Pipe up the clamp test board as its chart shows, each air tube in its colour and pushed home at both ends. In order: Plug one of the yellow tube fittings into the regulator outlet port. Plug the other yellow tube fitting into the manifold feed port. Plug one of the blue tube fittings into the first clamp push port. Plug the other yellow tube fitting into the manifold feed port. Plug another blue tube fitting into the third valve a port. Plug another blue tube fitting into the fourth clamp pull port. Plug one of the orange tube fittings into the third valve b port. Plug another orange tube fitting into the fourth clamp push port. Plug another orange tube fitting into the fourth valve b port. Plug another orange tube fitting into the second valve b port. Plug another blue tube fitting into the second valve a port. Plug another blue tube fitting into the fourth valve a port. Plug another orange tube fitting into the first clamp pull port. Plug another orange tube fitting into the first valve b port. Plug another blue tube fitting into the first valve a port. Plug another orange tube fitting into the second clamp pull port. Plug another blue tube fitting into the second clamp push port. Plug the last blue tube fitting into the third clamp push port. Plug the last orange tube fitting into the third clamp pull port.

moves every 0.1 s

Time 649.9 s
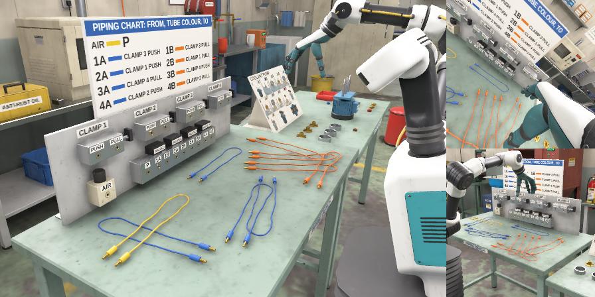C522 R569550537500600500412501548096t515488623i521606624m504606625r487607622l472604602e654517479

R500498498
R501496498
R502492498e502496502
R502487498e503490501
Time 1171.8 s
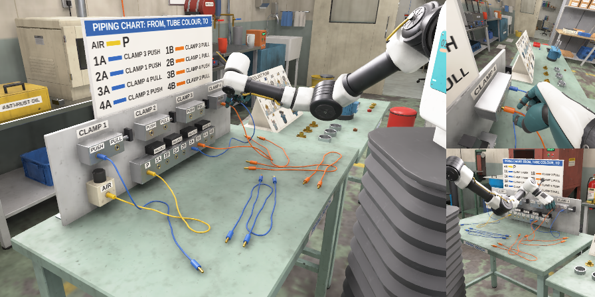C522 R509587574463589528561501579003t515534625i516562626m506544574r490540566l479539560e581566506

Rt500506500i500493500
R501498499t500505500i500493500
Rt500505500i501493500
Rt500506500i501492499
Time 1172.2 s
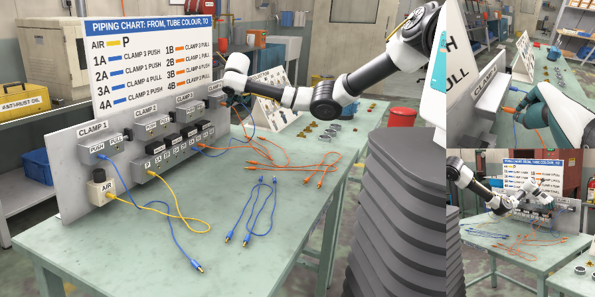C522 R509587574463589528561501579000t515539625i516555626m506544574r490540566l479539560e581566506

Rt500507499i501492498
Rt500508499
Rt500506498i501493498
R500498499t502516494i503483494m500500498r500500498l500500498
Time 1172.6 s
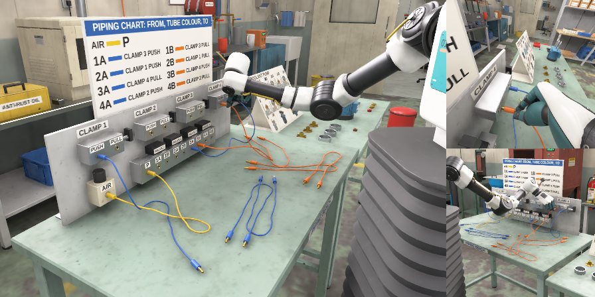C522 R509587574463589528561501579000t515540626i516554626m506544574r490540566l479539560e581566506

R498498500t502519492i504480492m500500497r500500497
R496498500t502517494i503483494m500500497l501500497
R496498501t502520493i503482493m500500497r500500497
R495498501t502523491i504479491m500500497r500500497l501500498
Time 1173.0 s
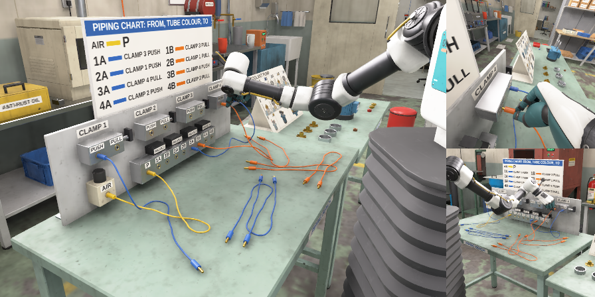C522 R509587575463589528562500579000t516539626i518553626m506544570r490540563l479539556e580565505

R494498502t502526489i504476489m500500497l500500498
R493498502501500501500t502528488i503473487m500500497r500500497l500500498
R493498502t503530486i505470485m500500497l500500498
R493498502t504532485i507468484m500500497r500501497l500501498
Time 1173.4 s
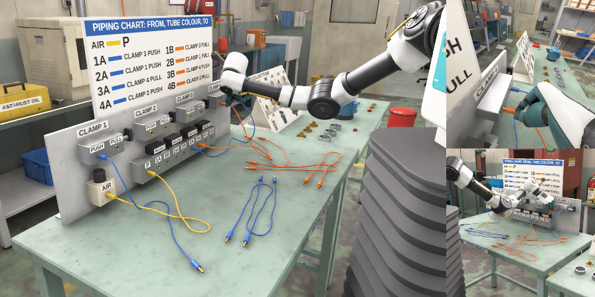C522 R508587575463589529562500579000t515540625i516553626m506544566r490540560l479540554e579565504

R492499503m500500497r500501497l500501498
R492499502i506469484l500501498
R492498501m500501498r500501498
R491499502l500501499
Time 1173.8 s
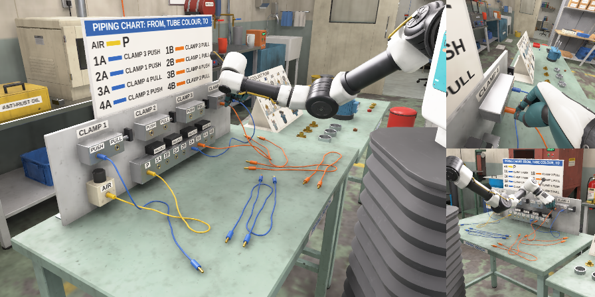C522 R507587575464589528562500579000t515540625i516553626m506544563r490541557l479541552e577564504

R490499503r500501499
Rr499502499
hold
hold
R493499501
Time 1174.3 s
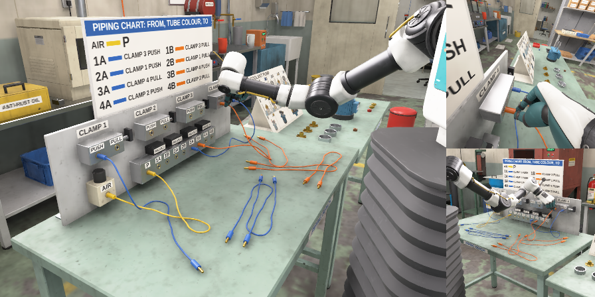C522 R507587575464589528562500578000t515540625i516553626m506545563r490543556l478542551e576563504

R495499500
R497500500
R498500499
R500500498
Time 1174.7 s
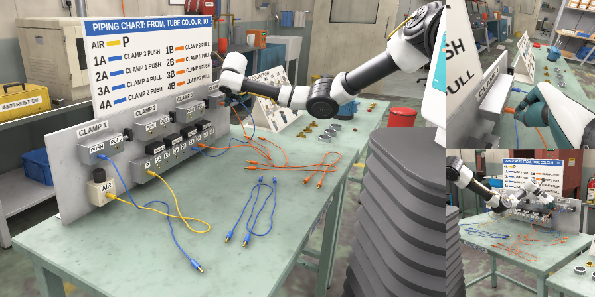C522 R507587575463588529562500579000t515540625i516553626m506545563r489543556l478542551e578564504

R500500498
R501499498
R502499498
R503499497
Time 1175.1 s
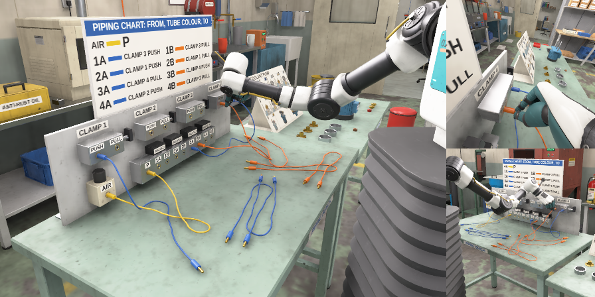C522 R508587575463588529561500579000t515540625i517553626m506545563r489543556l478542551e580565505

R503499497
hold
Ri506469484
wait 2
Rt503528487i505473487m500500501r500500501
Rt501512494i502488494m500499505l501498502
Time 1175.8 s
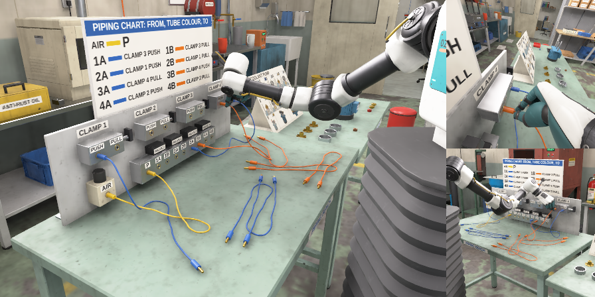C522 R508587575462588529561500579000t515540625i516553626m506545563r490543556l478542551e580565505

Rt500494498i499507499m500498508r500499505l500499504
Rt500487499i498516500m500500506r500498505l500498505
Rt500485500i499515499m500500503
Rt500489501m500500502r500500502l500500502
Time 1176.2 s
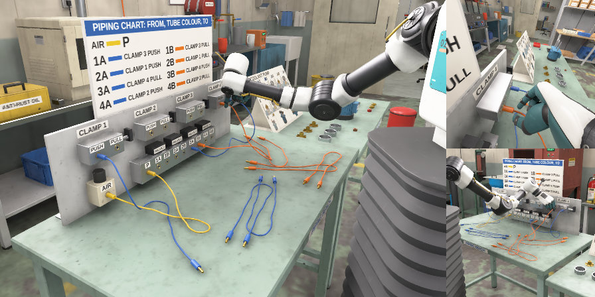C522 R508587574463588529561500579010t515530624i515566626m506544571r490541561l478539556e581566505

Rt500497500i500502500m500500502r500500502l501500502
Rm500500502
R501498499i500498500m500500502r500500502
R501497499i500498500m500500502r500500502l500500502
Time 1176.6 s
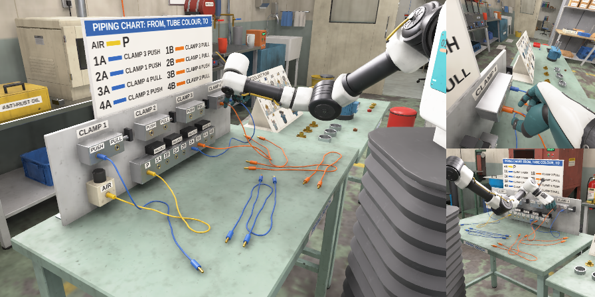C522 R508587575463588529561500579014t515526624i515568625m506543573r490541563l479539558e581566505

R502494498
R503490498
R505485496r500499501
R508481494
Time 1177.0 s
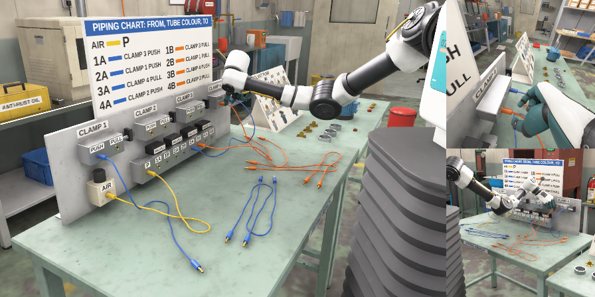C522 R509584574463588529562500579014t515527624i515567626m506543574r490541565l478539559e581565506

R512479491
R516477490
R514481491
R508489494
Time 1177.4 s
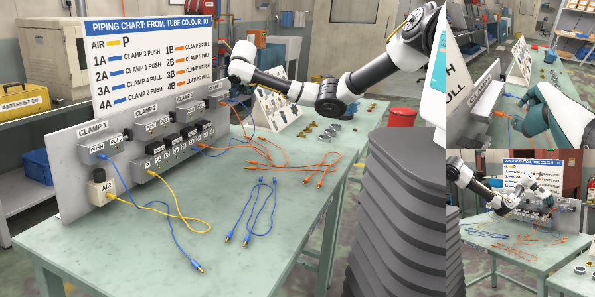C522 R513577571463588529561500579014t515527624i515567626m506543574r490540566l478539560e587565510

hold
hold
hold
hold
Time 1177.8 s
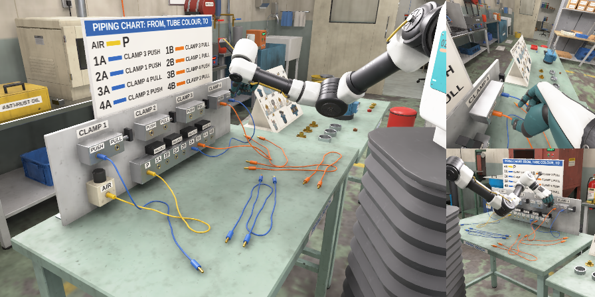C522 R514576570463588529561500579014t515527624i515567626m506543574r490540566l478539560e587565510

R507497507
R513496516
R520498526500499500500
R525502532500498500500
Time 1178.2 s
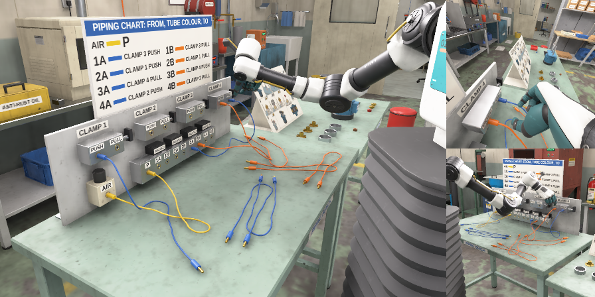C522 R519576576463588528561500579014t515526624i515567626m506543574r490540566l478539560e593562516

R527507534500496500500
R526512532500495500500
R523518528500495500500
R521524526500495500500
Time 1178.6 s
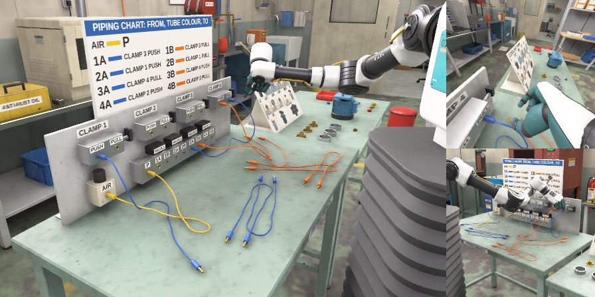C522 R529582590461588526556500583014t515526624i515567626m506543574r490540566l478539560e609551528

R517530521500495500500
R512534517500495500500
R506537512500496500500
R502540507500497500500
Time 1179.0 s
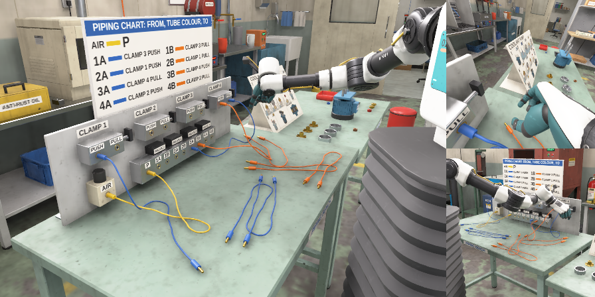C522 R534596598460588523551501586014t515527624i515567626m506543574r490540566l478539560e614551528

R498542502
R496542499
R494539496
R493533495
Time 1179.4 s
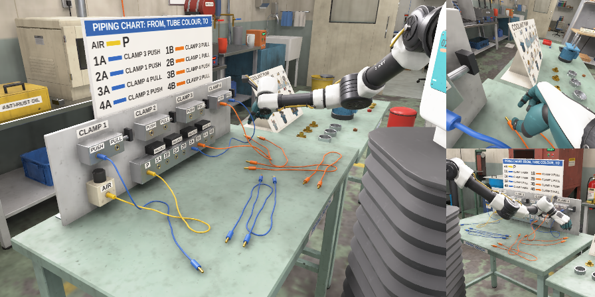C522 R533614599459589522549501587014t515527624i515567626m506543574r490540566l478539560e607563519

R493524495
R494517495
R496508497
R499501498
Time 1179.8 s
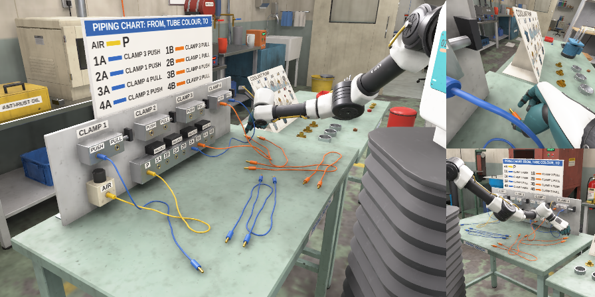C522 R530622598459589522549501587014t515526624i515567626m506543574r490540566l478539560e600567514

hold
hold
hold
hold
R501502499500501500500
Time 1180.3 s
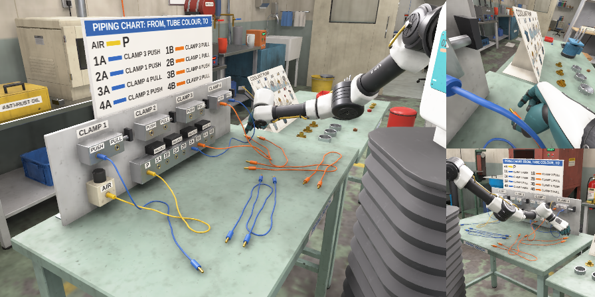C522 R530622598459588523549501587014t515526624i515567626m506543574r490540566l478539560e600567514

R501506499500503500500
R501508498500505500500
R501507497501505500500
R501507497
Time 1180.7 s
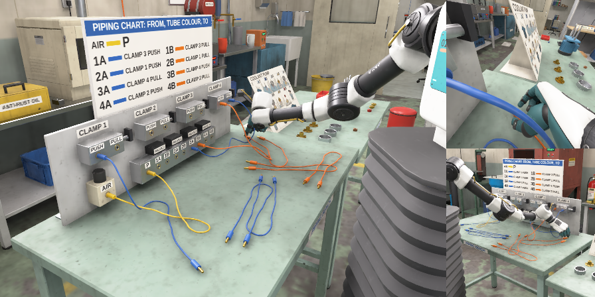C522 R530625598460588524553501585014t515526624i515567626m506543574r490540566l478539560e596568511

R502506498500501500500
R502505499
R501504499
R501503498
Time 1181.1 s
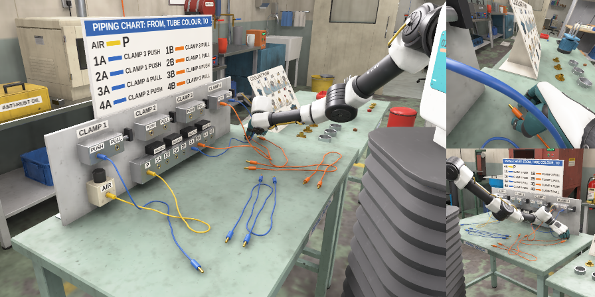C522 R530629598461589525555501584014t515527624i515567625m506543574r490540566l478539560e594569510

R501501498
hold
hold
Rt500504501i500495500
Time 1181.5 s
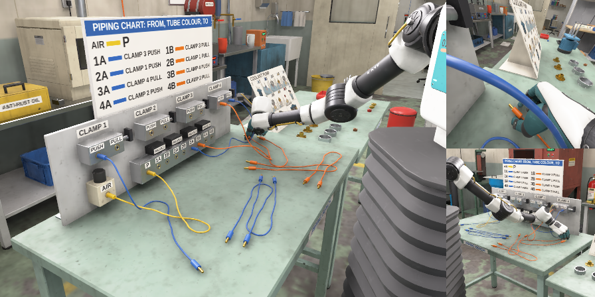C522 R530629598461588525555500584013t516527624i516567626m506543574r490540566l478539560e593569510

hold
Rt499504500i500494500
Rt499506500i500494500
Rt499507499i501494500
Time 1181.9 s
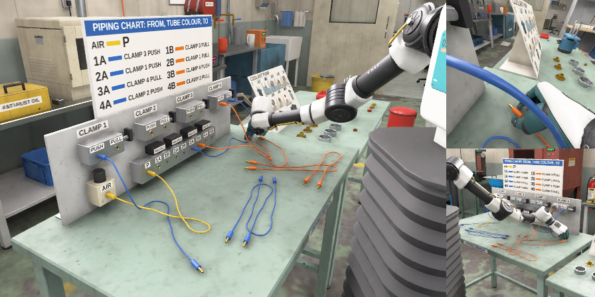C522 R530629597460588525555501584007t516530625i516561626m506544574r490540566l478539560e593569510

Ri501494500
Rt499507500i501494500
Rt499505498i500495498
Rt499509497i501492497m500500498r500500498l501500498
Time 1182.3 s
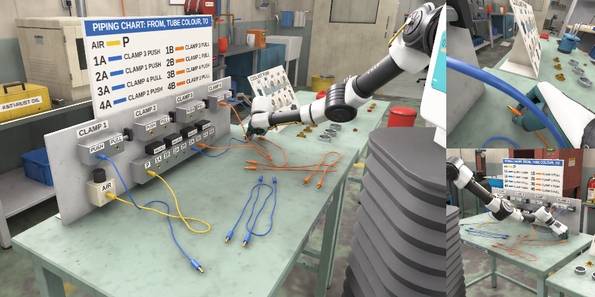C522 R530629598460588525555501584002t517533625i516557627m506544574r490540566l478539560e593569510

Rt500513495i502488495m500500497r500500497
Rm500500497l501500497
Rm500500497r500500497
Ri502488496m500500497r500500497l501500498
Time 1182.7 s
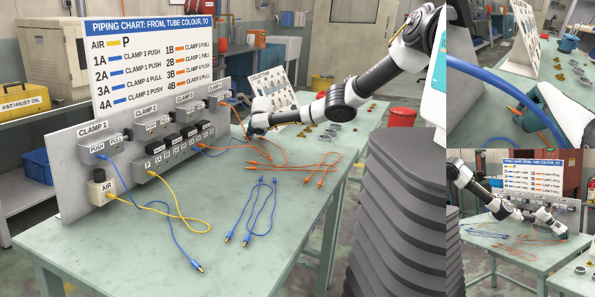C522 R530629598461588525555500584001t517535624i516557626m506544570r490540562l479539556e593569510

Rm500500497l500500498
Rm500500497r500500497l500500498
hold
Rm500500497r500501497l500501498
hold
R501500498m500500497r500501498l500501498
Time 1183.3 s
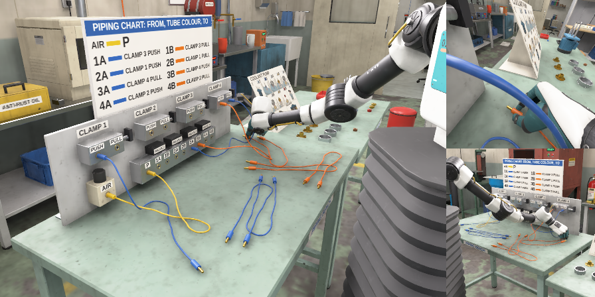C522 R530629598461588525555500584001t517535624i517557626m506544566r490541558l479540553e593569510

R501498498
R501497498
R501496498i501488495m500501499r500501499l500501499
R501495498t501508498i500491497
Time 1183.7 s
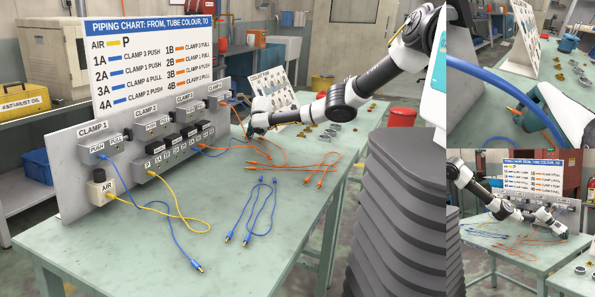C522 R530629597461589525555501584000t515535624i517556626m506544564r490541557l478541552e594569510

R501493499t502505499i500494498m500501500r500501500l500501500
R501492499m500500502r500500501l501500501
R501491499i501494498m500499503r500500502l501499502
R504492498500501500500
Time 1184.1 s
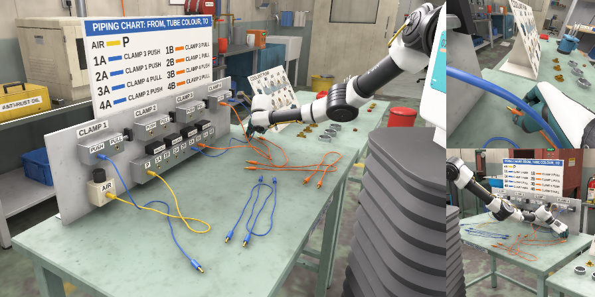C522 R530627597461588525555500584001t516534625i516557626m506545565r490542557l479541552e595569511

R508493497500502500500
R512493496500503500500t499504499m500500501r500500501l500500501
R516493495500505500500t499504499i501497499m500501500
R519494495500506500500t498501501i500499501m500500508r500498508l500498506
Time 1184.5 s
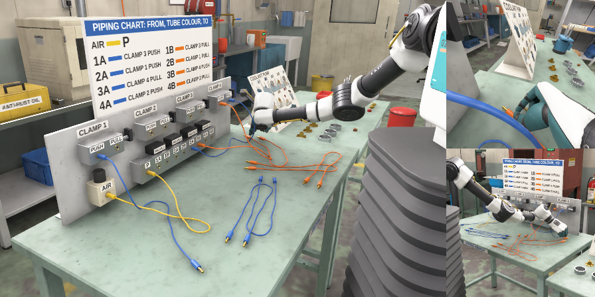C522 R535625596462588527559501581000t516539623i517552624m507544566r490542559l479541554e601569513

R521496495500506500500t499501501
R520498495500505500500t499502501
R517499495500505500500i500499500
R514499497500504500500t500506498i501495498m499500500r500501499
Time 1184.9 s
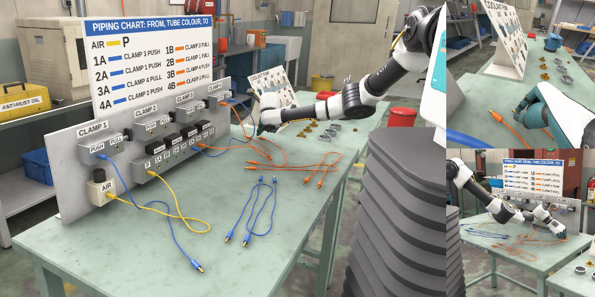C522 R542624595464588530565500576000t515539625i516552626m506544574r490540566l479539559e609568516

R511500497500503500500t501511496i502489496m500500497r500500497l501501498
R507500498500502500500t501512495i502487495
R503498498t501512496i502488496m500500497r500500497l501501497
Rm500500497r500500497l500500498
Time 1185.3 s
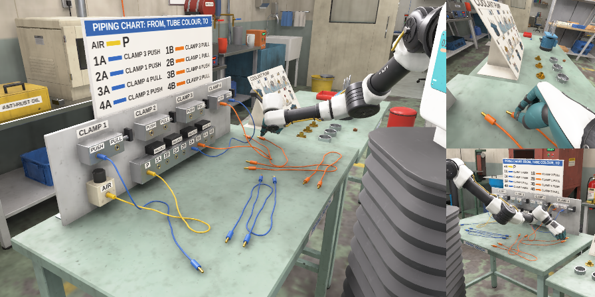C522 R545625595465588531567501574000t515541624i517551625m506544571r490540563l479540557e612568516

Rm500500497r500500497l500500498
Rm500500497r500500497l500500498
Rm500500497r500500497l500501498
Ri502488496m500500497l500501498
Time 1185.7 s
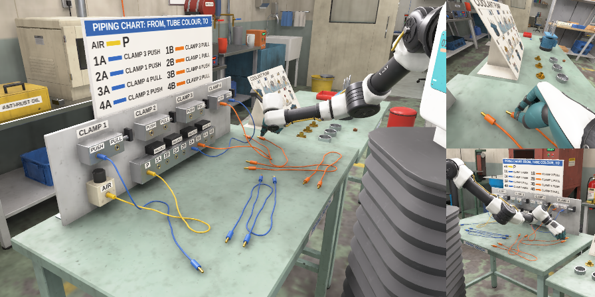C522 R546625594465588531567501574000t515541624i517551625m506544567r490540560l479540554e612568516

R500498499m500500497r500501497l500501498
Rt501511496i501490496m500500497l500501498
Rt500504500i499500500m500500501r499502500l500500501
R500498499m500500505r500500504l500499503
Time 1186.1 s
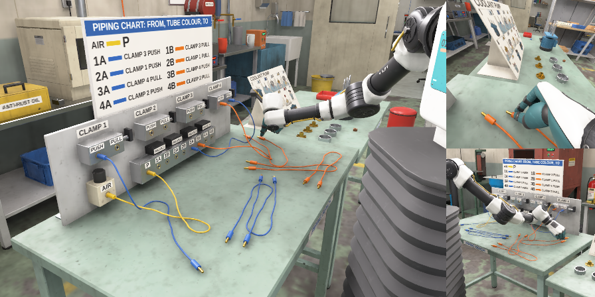C522 R545625595465588531567501574000t515539625i518549625m506544564r490541557l479541552e612568516

Rt500504499i499502500m500500507r500500506l500498505
Rt501511497i501493498m500500505
Rt501511496i501491497m500500501r500500501l501500501
Rt501509497i501494498
